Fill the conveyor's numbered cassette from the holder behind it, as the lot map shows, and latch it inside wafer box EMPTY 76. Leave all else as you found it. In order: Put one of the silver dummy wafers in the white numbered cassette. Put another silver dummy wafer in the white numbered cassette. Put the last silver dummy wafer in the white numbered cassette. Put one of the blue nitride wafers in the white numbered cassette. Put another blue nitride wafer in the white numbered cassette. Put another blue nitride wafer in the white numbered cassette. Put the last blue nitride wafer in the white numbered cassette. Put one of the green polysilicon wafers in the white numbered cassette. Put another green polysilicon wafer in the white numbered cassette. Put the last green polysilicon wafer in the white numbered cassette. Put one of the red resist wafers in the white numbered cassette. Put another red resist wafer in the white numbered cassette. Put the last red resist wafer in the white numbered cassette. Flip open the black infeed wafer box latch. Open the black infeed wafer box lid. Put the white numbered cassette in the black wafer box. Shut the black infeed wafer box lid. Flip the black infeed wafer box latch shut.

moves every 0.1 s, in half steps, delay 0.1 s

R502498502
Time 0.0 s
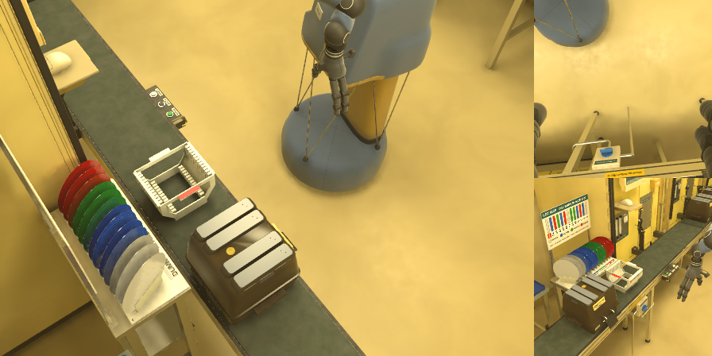C557 R558878583500600501542501409152t500408677i515590678m485590678e495790672

R502496502
R502492502e498494500
R500484502e498488500
R500478502e496482501
R502472502e496476499
R502466502e498468498
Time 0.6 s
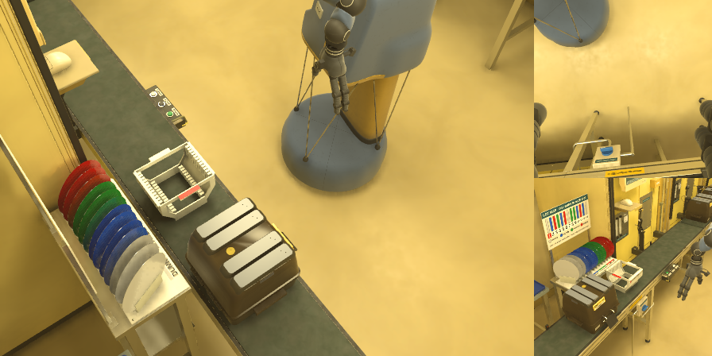C557 R558875583500600501542501409152t500408677i515590678m485590678e495787672

R502460502e498462500
R502454502e498458500
R502446502e500454502
R500446502e500454502
R500448502e500456502
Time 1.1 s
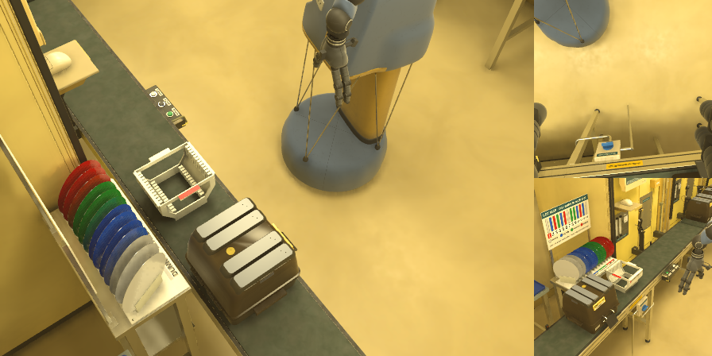C557 R558864583500600501542501409152t500408677i515590678m485590678e495776672

R502454502e498458500
R502456502e498460498
R502458502e498460498
R502458502e498460500
R502454502e498460500
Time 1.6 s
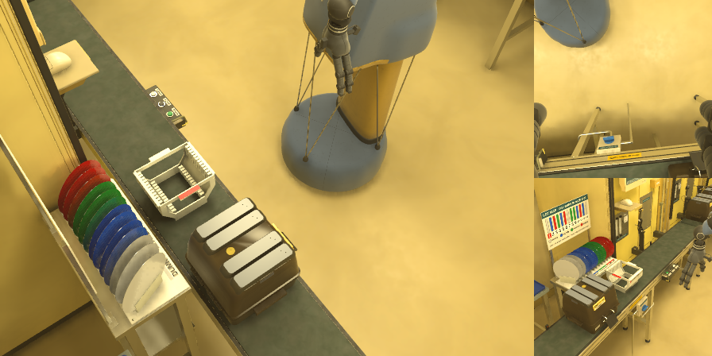C557 R558851583500600501542501409152t500408677i515590678m485590678e495765673

R502456502e498460500
R502456502e498460500
R500458502e498462500
R500458502e496464501
R502458502e498462500
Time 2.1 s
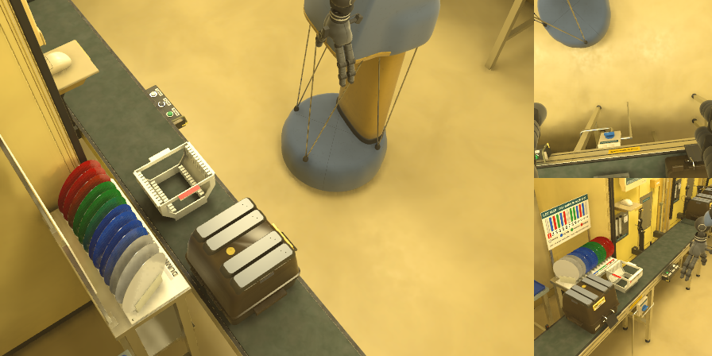C557 R558840583500600501542501409152t500408677i515590678m485590678e495753673

R502458502e498462498
R502458502e498462498
R502460502e496462501
R502458502e498460500
R502458502e496460501
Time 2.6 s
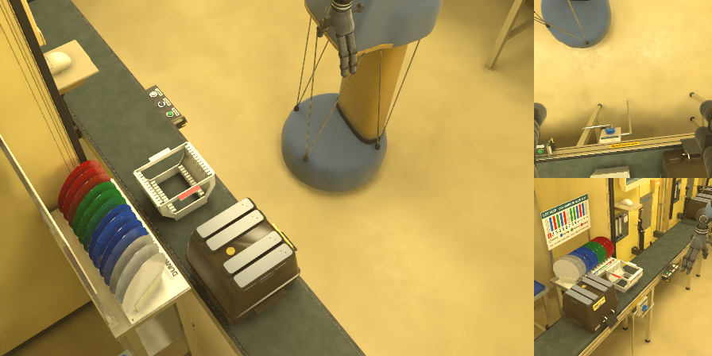C557 R558829583500600501542501409152t500408677i515590678m485590678e495743673

R502454502e498460500
R502458502e496462499
R503458504e496460501
R502454502e498458500
R500454502e498458500
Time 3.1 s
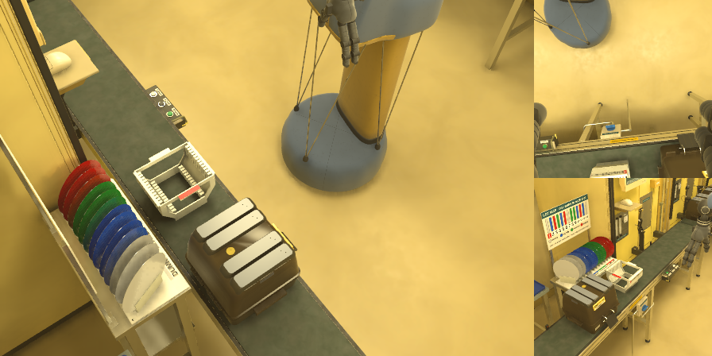C557 R558818583500600501542501409152t500408677i515590678m485590678e495731673

R502456502e498460500
R502458502e496462501
R502456502e498460500
R503458504e496460501
R503456504e498460500
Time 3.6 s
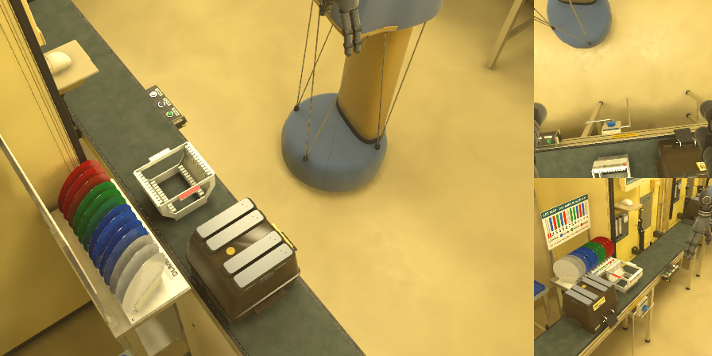C557 R558807583500600501542501409152t500408677i515590678m485590678e495720673

R502458502e496462499
R502456502e498460498
R502456502e498458500
R502456502e498460500
R502456502e496460501
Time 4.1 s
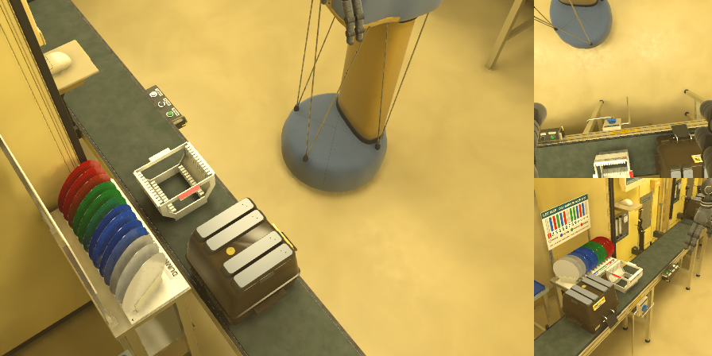C557 R558796583500600501542501409152t500408677i515590678m485590678e495709673

R502456502e496460501
R501456504e498460500
R501458504e498462500
R502460502e496462501
R502464502e495464497
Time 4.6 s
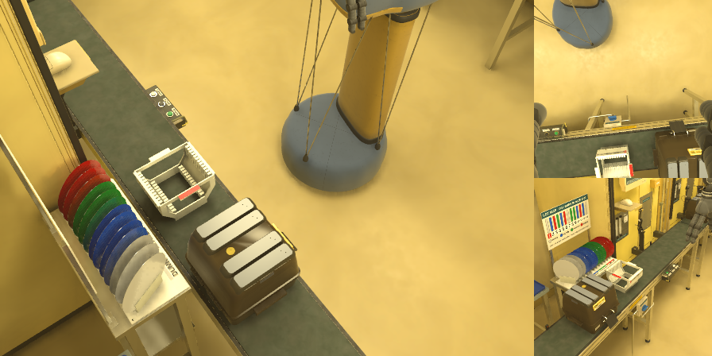C557 R557784583500600501542501409152t500408677i515590678m485590678e495698673

R502470502e493468497
R502478502e493478497
R502484502
hold
hold
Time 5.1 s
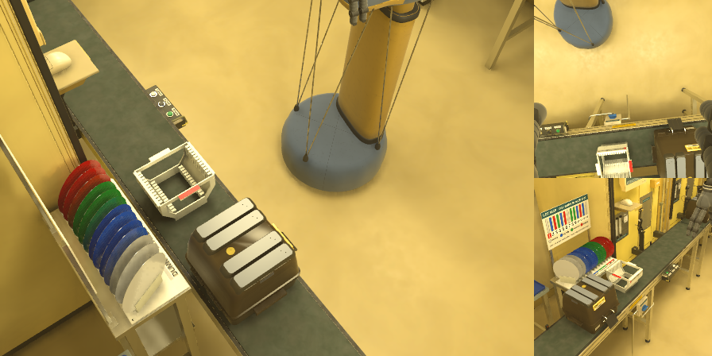C557 R558778583500600501542501409152t500408677i515590678m485590678e494690672

hold
hold
hold
B501502501
B505506503
B510512505
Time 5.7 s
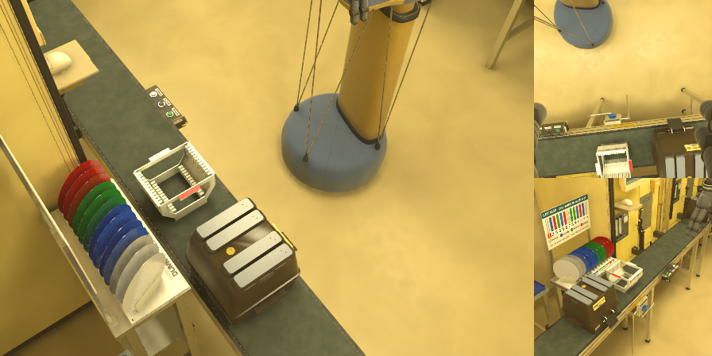C557 R558777583500600501543501409152t500408677i515590678m485590678e495690672

B514518508
B518524510
R505500495 B522529513
B526534515
B529539518
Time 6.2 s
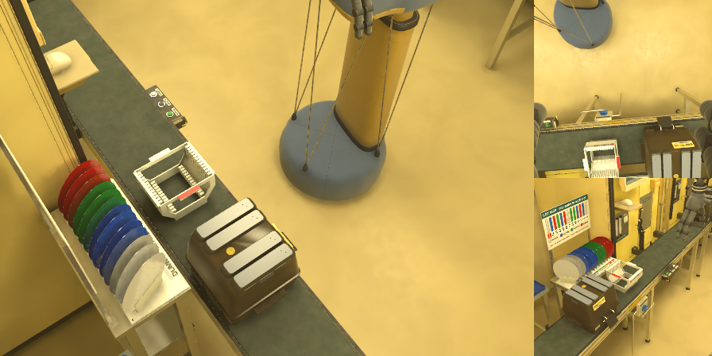C557 R559778566500600501546501411152t500408677i515590678m485590678e493690655

B533543519
B536547521
B538551523
B540554524
B542556524
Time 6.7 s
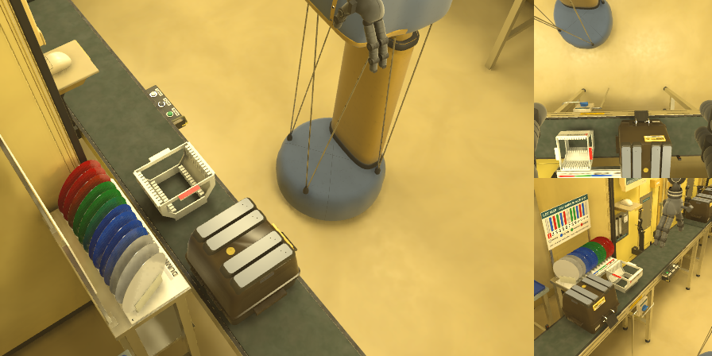C557 R565777533500600501553500415152t500408677i515590678m485590678e492690619

B542557525
B543558526
B544559526
B543558526
B543557526
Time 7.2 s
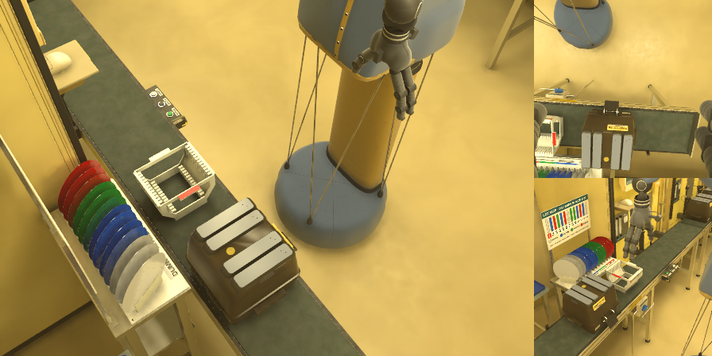C557 R576777493500600501560501420152t500408677i515590678m485590678e495690571

B542556525
B540554523
B538552522
B536549522
B534544520
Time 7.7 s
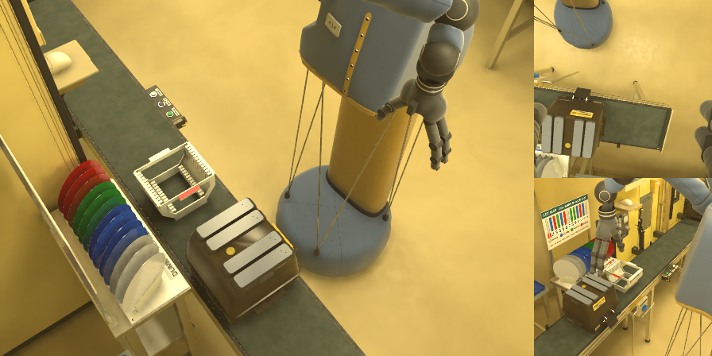C557 R590778456500600501567501426152t500408677i515590678m485590678e503690526

B530539518
B526535515
B523530513
B519525511
B515519509
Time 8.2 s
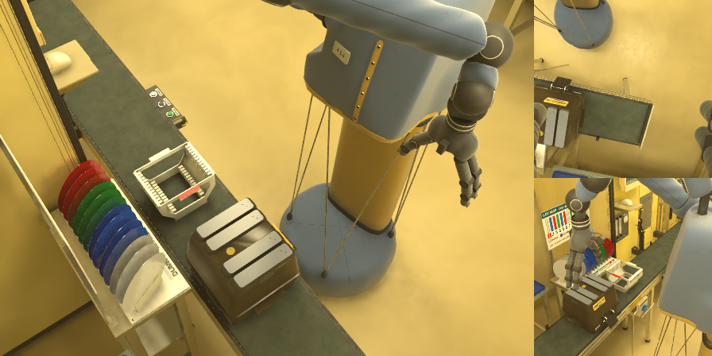C557 R601778432500600501572501430152t500408677i515590678m485590678e510690495

B511514506
B506508503
hold
hold
hold
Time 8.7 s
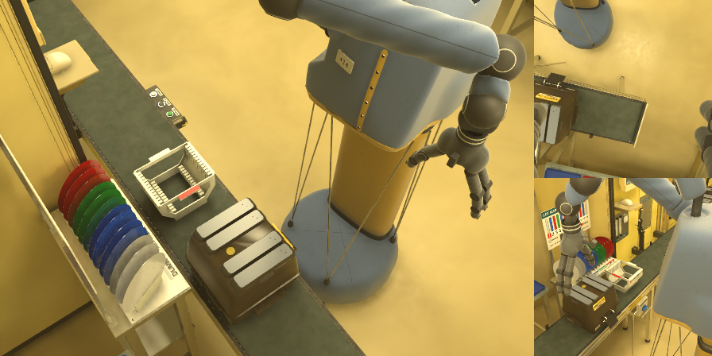C557 R604777426500600501573501431152t500408677i515590678m485590678e512690486

hold
hold
hold
hold
hold
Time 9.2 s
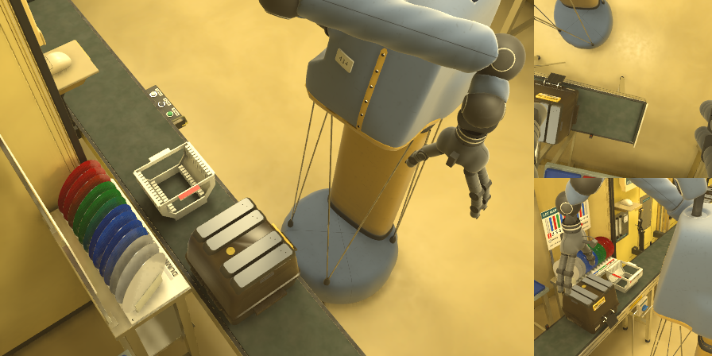C557 R603778426500600501573501431152t500408677i515590678m485590678e512690485

hold
R483506505t500507500i500493500m500493500e484490513
R458518503t500512500i500488500m500488500e468476529
R426530504t500511500i500489500m500489500e454458554
R402540506500498500500t500509499i500490499m500490499e449444575
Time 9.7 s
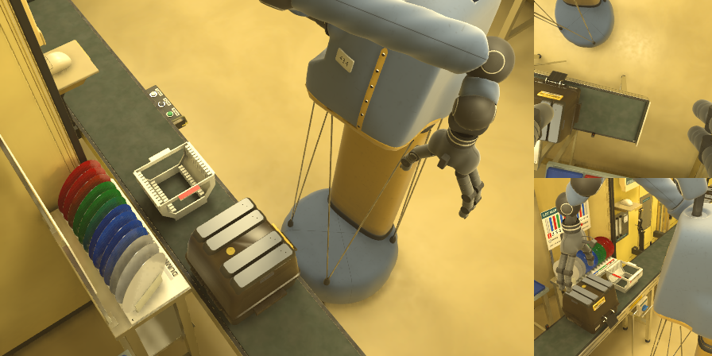C557 R598781426499600501573501431140t500418677i515580679m485580679e510687489

R386544508t500507499i500489499m500489499e434460567
R380546509t500506500i500489500m500489500e414494542
R379550505500498498500t500506500i500488500m500488500e403518528
R381552501t500507500i500488500m500488500e407526523
R381550503t500508500i500488500m500488500e413528524
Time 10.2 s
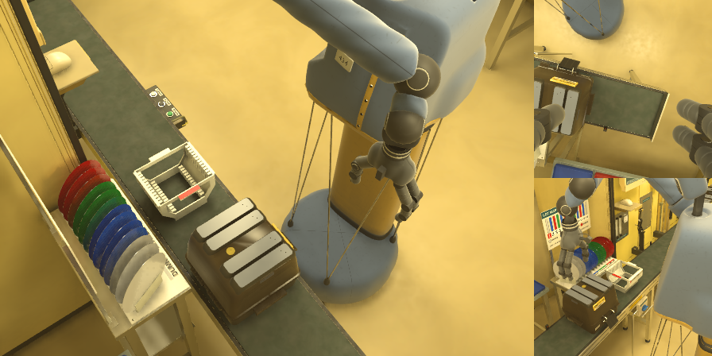C557 R566794427500600501574500433112t500429677i515563678m485563678e491681502

R385550504t500508500i500489500m500489500e419526525
R386550506t500509500i500495500m500495500e424526529
R385550504498498502500t500509500i500496500m500496500e428528528
R383550505t500510500e430530530
R383550503t500499500i500497500m500497500e434530529
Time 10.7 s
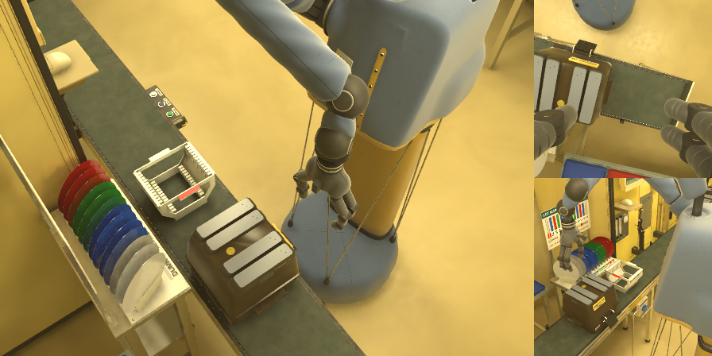C557 R534808428501600500575500433087t500442677i515552678m485552678e469689510

R383550503t500507500i500491500m500491500e438532528
R385550502500498502500t500501500i500499500m500499500e442532528
R385550502t500511499i500495499m500495499
R383550503t500501500i500504500m500504500e433548527
R383550503498500502500
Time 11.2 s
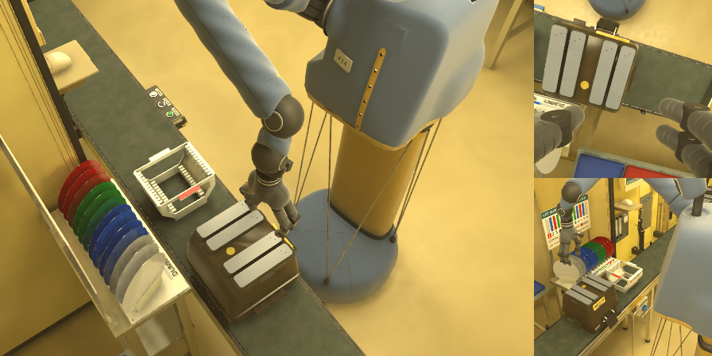C557 R501822429501600501575500434073t500450676i515546678m485546678e452697519

R383550503498498502500
R385550502
R385548502e459536523
R389548504e465532520
R397542503e468532517
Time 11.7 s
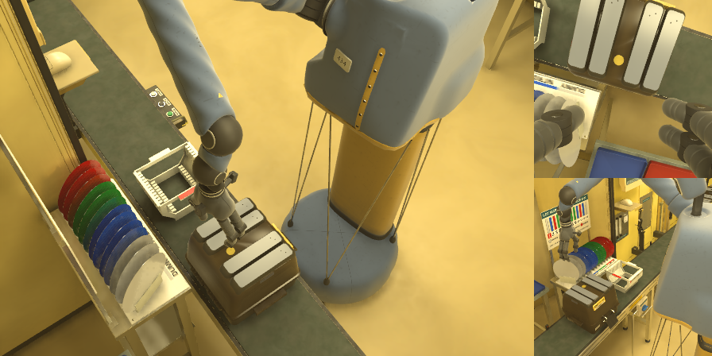C557 R469837430501600501576500435079t500448677i515550678m485550678e437709526

R421534501498498502500e476528512
R449522500
R478508500
hold
hold
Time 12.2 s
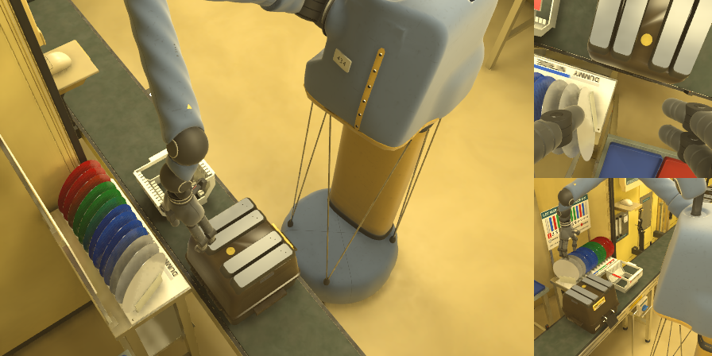C557 R452844430501600500577500436079t500448677i515550678m485550678e431714530

hold
hold
R504496499
hold
hold
R506496501
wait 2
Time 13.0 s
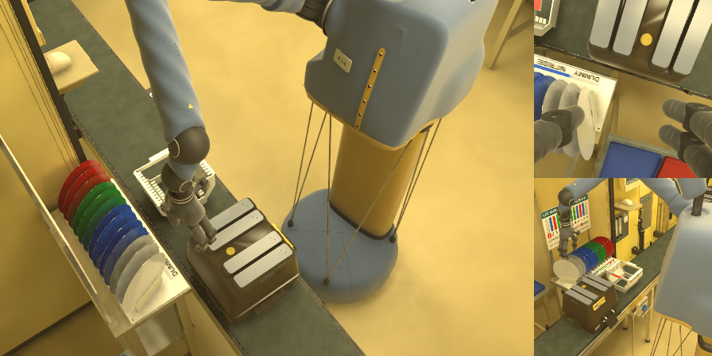C557 R453843430500600500577500436079t500448677i515550678m485550678e432714530

R487506496t500508500i500492500m500492500
R470516491500496500500t500512500i500488500m500488500
R458524489500494498500t500512500i500488500m500488500
R456524489498496498500t500512500i500488500m500488500
R454524489498496498500t500512500i500488500m500488500
